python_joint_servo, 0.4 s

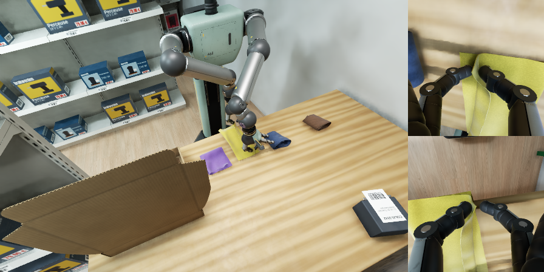R joints 103 15 -124 122 -50 -6 101, 378 -26 30, 0 14 -99, 0 99 14, 9, tips 0 -14 145, 23 98 134, 0 13 146, -23 98 133. L joints 92 -22 -132 39 -73 28 -116, 602 -37 30, 1 21 -98, 0 -98 -21, 6, tips 0 12 145, 23 -99 132, 0 -11 146, -23 -99 132. Torso joints 735. Base. Camera 1082 -391 805, -65 15 -74, 35 93 -12
right.servo_j([1.804, 0.269, -2.163, 2.127, -0.866, -0.107, 1.758])
right.gripper.move(0.009)
right.move_thumb(0.000, -0.014, 0.145)
right.move_index(0.023, 0.098, 0.134)
right.move_middle(0.000, 0.013, 0.146)
right.move_ring(-0.023, 0.098, 0.133)
left.servo_j([1.608, -0.392, -2.309, 0.687, -1.276, 0.489, -2.031])
left.gripper.move(0.006)
left.move_thumb(0.000, 0.012, 0.145)
left.move_index(0.023, -0.099, 0.132)
left.move_middle(0.000, -0.011, 0.146)
left.move_ring(-0.023, -0.099, 0.132)
torso.move(0.735)
base.move(0.000, 0.000, 0.000)

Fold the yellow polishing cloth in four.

right.servo_j([1.877, 0.239, -2.109, 2.163, -0.931, -0.045, 1.777])
right.gripper.move(0.019)
right.move_thumb(0.000, -0.021, 0.145)
right.move_index(0.023, 0.102, 0.129)
right.move_middle(0.000, 0.018, 0.146)
right.move_ring(-0.023, 0.102, 0.129)
left.servo_j([1.685, -0.279, -2.217, 0.873, -1.287, 0.406, -1.988])
left.gripper.move(0.016)
left.move_thumb(0.000, 0.019, 0.145)
left.move_index(0.023, -0.103, 0.128)
left.move_middle(0.000, -0.017, 0.146)
left.move_ring(-0.023, -0.103, 0.128)
